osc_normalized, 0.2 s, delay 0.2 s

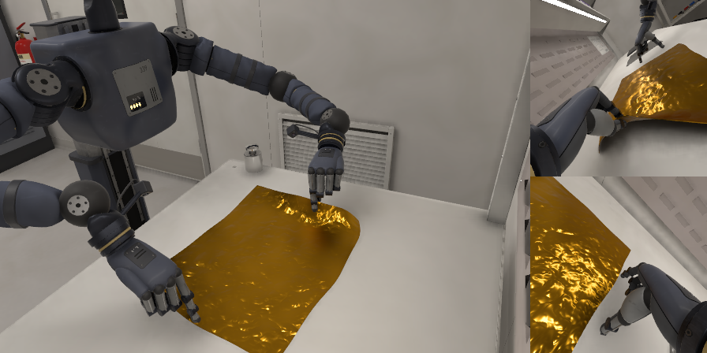R 477 -358 878, 1 0 -100, 100 3 1, 70, tips 15 -11 123, 15 105 124, 6 44 74, -9 40 66, -21 38 60. L 595 5 891, 10 -45 -89, -20 87 -46, 0, tips 15 -39 125, 16 -53 126, 6 -45 63, -10 -43 56, -22 -42 51. Camera 884 -657 1381, -46 74 -49, 87 49 -8

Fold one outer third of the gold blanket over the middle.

[0.010, 0.026, -0.010, 0.001, 0.001, -0.073, -0.28, 0.001, 0.006, -0.002, 0.000, 0.001, -0.006, 0.000, 0.000, 0.000, 0.000, 0.000, 0.000, -0.002, 0.007, -0.010, 0.000, 0.000, 0.000, 0.000, 0.000, 0.000, 1.00, 0.000, 0.000, 0.000, 0.000, 0.000, 0.000, 0.000, 0.000, 0.000, 0.000, 0.000, 0.000, 0.000, 0.000, 0.000]
